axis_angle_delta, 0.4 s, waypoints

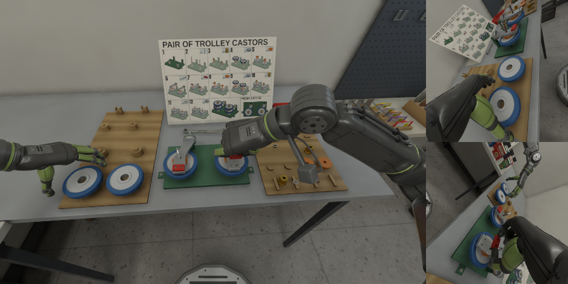R 391 -55 113, 37 2 -93, -8 100 -1, 16, tips 17 25 107, 17 68 108, 6 44 68, -10 42 60, -22 41 55. L 355 365 60, 1 0 -100, -69 72 -1, 96, tips 15 19 119, 21 -113 120, 4 -114 121, -12 -114 117, -28 -111 97. Base. Head 0 48. Camera 100 2 488, 67 0 -74, 0 -100 0

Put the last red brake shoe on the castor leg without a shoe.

right position: -0.2 0.2 -2.1; rotation: 0.95 0.30 0.05 0.3; gripper: 1.3; thumb: 0.0 0.2 -0.1; index: 0.1 -0.3 -0.1; middle: 0.0 0.0 0.0; ring: 0.0 0.0 0.0; little: 0.0 0.0 0.0
left position: 0.0 -0.1 0.0; thumb: 0.0 0.0 0.0; middle: 0.0 0.0 0.0; little: 0.0 0.0 0.0
base: 0.0 0.0 0.0
head: 0.2 -0.1
